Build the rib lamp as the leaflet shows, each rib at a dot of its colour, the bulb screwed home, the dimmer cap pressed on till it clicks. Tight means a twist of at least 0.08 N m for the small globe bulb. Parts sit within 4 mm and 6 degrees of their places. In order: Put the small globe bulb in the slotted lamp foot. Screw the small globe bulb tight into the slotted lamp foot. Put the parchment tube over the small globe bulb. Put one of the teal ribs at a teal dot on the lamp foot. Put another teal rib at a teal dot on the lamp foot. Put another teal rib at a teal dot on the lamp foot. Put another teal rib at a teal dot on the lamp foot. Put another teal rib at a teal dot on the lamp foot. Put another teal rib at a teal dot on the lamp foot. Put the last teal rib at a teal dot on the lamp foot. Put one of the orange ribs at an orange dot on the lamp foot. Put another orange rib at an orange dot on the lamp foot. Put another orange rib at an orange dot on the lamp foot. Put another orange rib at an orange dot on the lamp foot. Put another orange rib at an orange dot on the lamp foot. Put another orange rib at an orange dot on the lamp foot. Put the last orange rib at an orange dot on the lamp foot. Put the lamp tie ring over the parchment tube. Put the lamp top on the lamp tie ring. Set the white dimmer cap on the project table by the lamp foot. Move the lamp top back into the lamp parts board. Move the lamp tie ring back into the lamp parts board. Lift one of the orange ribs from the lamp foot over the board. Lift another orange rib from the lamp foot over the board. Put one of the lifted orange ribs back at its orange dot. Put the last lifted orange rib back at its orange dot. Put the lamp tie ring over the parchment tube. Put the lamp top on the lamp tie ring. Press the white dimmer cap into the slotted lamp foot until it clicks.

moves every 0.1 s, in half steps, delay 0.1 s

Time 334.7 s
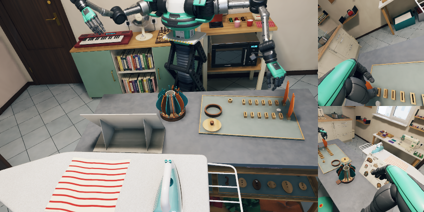C539 R401605578541591511529499404096t515488623i521606624m504606625r487607622l472604602e413611648 L638687492499600499449501586005t515468624i516439626m506457574r490460566l479461560e635606592

L594512479503412497500
L591512479503414497500
L587512481503418497500
L572510485501434496500
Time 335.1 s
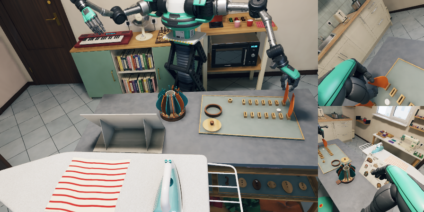C539 R401605577541591511529499404096t515488623i521606624m504606625r487607622l472604602e413611647 L654690489499600499413500548005t515468624i516439626m506457574r490460566l479461560e631608582

L552508489501450496500
L527506495501472499500
hold
L500498500
